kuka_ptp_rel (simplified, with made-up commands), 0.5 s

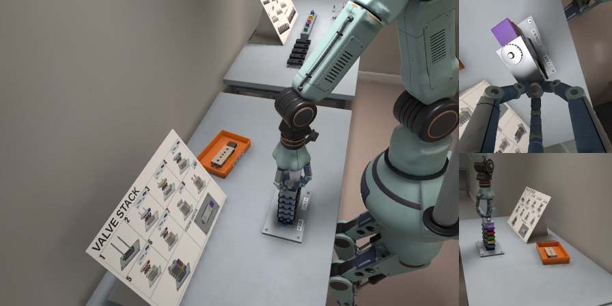R joints -34 8 128 -6 38 -83, 287 198 179, -1 0 -100, -52 86 0, 20, tips 0 -19 146, 16 10 146, -15 9 145. Torso joints 282. Base. Camera 208 827 887, 27 -68 -68, -95 -31 -6

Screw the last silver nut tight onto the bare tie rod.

PTP_REL {A1 0.03, A2 0.19, A3 -0.29, A4 0.27, A5 0.48, A6 42.64}
GRIP(5.3)
SET_thumb({thumb_x 0.0, thumb_y 1.9, thumb_z -1.0})
SET_index({index_x -1.1, index_y -0.1, index_z -1.0})
SET_middle({middle_x 1.0, middle_y -1.1, middle_z -1.0})
